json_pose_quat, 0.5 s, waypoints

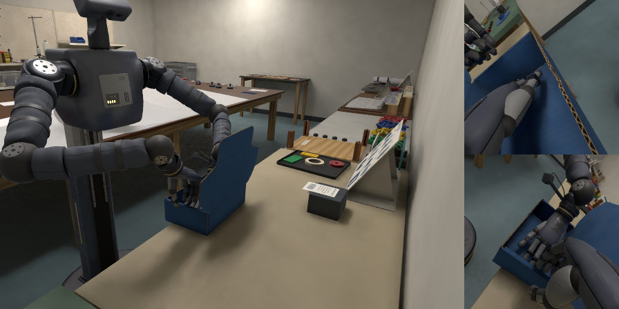R 499 -102 906, 0 0 -100, -7 100 0, 31, tips 15 24 124, 21 70 126, 4 70 126, -13 71 121, -28 72 109. L 481 36 793, 0 2 -100, -10 99 2, 29, tips 56 -104 74, 26 -141 100, 4 -154 102, -17 -145 98, -40 -123 85. Base. Camera 1035 -721 1347, -48 81 -34, 85 52 3
{"right": {"position": [0.499, -0.102, 0.906], "rotation": [0.000, -0.033, 0.999, 0.000], "gripper": 0.031, "thumb": [0.015, 0.024, 0.124], "index": [0.021, 0.070, 0.126], "middle": [0.004, 0.070, 0.126], "ring": [-0.013, 0.071, 0.121], "little": [-0.028, 0.072, 0.109]}, "left": {"position": [0.481, 0.036, 0.793], "rotation": [0.000, 0.052, -0.999, -0.009], "gripper": 0.029, "thumb": [0.056, -0.104, 0.074], "index": [0.026, -0.141, 0.100], "middle": [0.004, -0.154, 0.102], "ring": [-0.017, -0.145, 0.098], "little": [-0.040, -0.123, 0.085]}, "base": [0.000, 0.000, 0.000]}

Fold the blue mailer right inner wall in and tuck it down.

{"right": {"position": [0.500, -0.107, 0.891], "index": [0.022, 0.071, 0.125], "ring": [-0.012, 0.071, 0.121]}, "left": {"position": [0.480, 0.037, 0.789], "rotation": [0.003, 0.051, -0.999, -0.020], "gripper": 0.027, "index": [0.027, -0.144, 0.096], "middle": [0.005, -0.150, 0.106], "ring": [-0.018, -0.145, 0.098], "little": [-0.040, -0.122, 0.085]}}
